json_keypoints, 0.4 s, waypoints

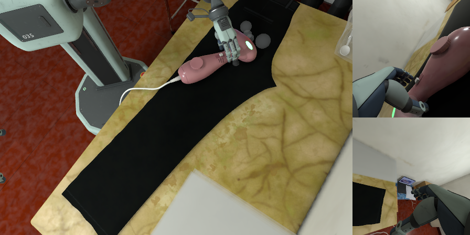R 562 22 381, 0 0 -100, 100 0 0, 81, tips 13 -10 103, 18 89 104, 3 90 105, -11 90 102. L 249 577 64, 33 7 -94, -92 -19 -33, 62, tips 13 -2 105, 18 -76 105, 3 -77 105, -10 -77 102. Camera 741 420 856, -35 -6 -93, 18 98 -13
{"right": {"points": [562.0, 22.0, 501.3, 511.5, 21.8, 381.4, 612.1, 21.9, 381.2], "thumb": [12.5, -10.3, 103.3], "index": [17.8, 89.0, 104.3], "middle": [3.3, 89.6, 105.3], "ring": [-10.6, 89.9, 102.2]}, "left": {"points": [209.8, 568.5, 177.2, 211.1, 568.8, 50.4, 286.8, 584.4, 77.8], "thumb": [12.8, -1.7, 104.6], "index": [17.7, -76.2, 105.2], "middle": [3.4, -76.6, 105.5], "ring": [-10.5, -76.9, 102.1]}}

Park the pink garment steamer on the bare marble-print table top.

{"right": {"points": [562.3, 21.6, 501.1, 511.9, 21.5, 381.2, 612.5, 21.6, 381.0]}, "left": {"points": [220.0, 570.5, 147.7, 221.3, 571.0, 20.9, 297.0, 586.6, 48.2], "thumb": [12.7, -1.3, 104.6], "index": [18.1, -77.1, 105.4], "middle": [3.1, -77.1, 105.5], "ring": [-10.4, -76.5, 101.8]}}
